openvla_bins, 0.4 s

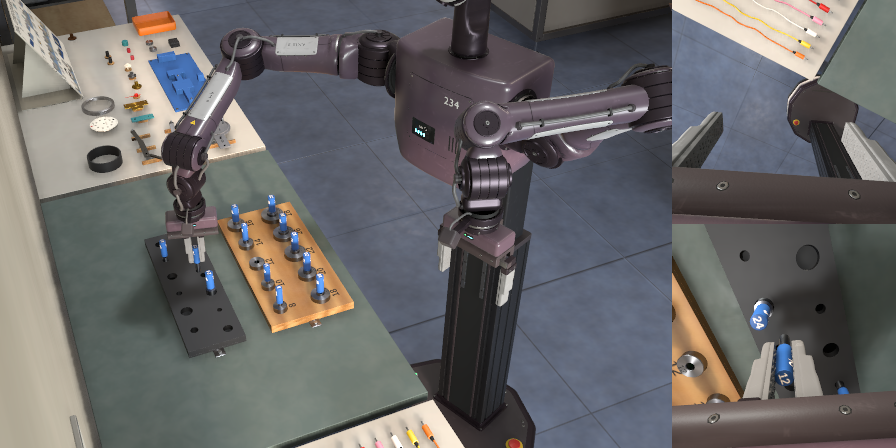R -318 73 1941, 0 79 62, -99 11 -13, 14. L 226 92 1413, 1 78 62, -70 -43 56, 110. Base. Camera 1350, -1 -79 -62

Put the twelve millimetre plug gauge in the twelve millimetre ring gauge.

192 105 156 128 128 128 0 128 128 128 128 128 128 255 128 128 128
